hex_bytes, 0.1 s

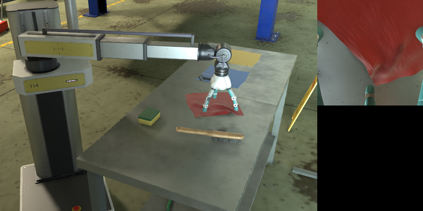R 271 752 1375, 0 100 0, 83 0 56, 142, tips 0 -81 146, 70 40 146, -70 41 147. Camera 792, 0 48 88, 100 0 0

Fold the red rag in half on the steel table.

7F484D7FE7FF8027E11618008328017DE7E180182C7F0801
